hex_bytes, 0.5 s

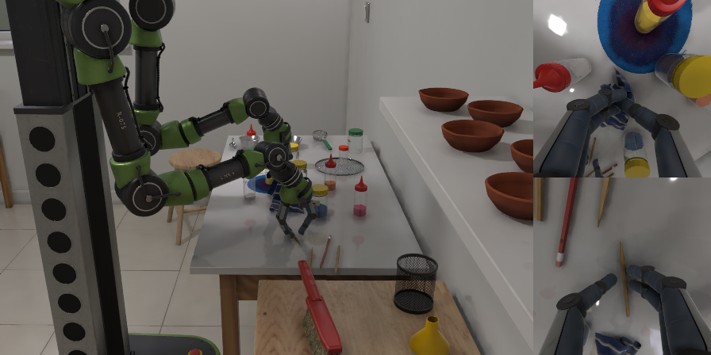R 73 703 1368, 0 100 0, -97 0 -26, 13, tips 0 -16 146, 12 15 147, -12 15 147. L 29 632 1651, 0 100 0, 91 0 42, 0, tips 0 2 141, 12 -3 143, -12 -7 145. Base. Camera 728, 0 37 93, 100 1 0

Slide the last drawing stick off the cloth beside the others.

6B87F17FD7FE800841E55800800800800800800800800800800800800800800800FFF800800800800800800800800800800800800
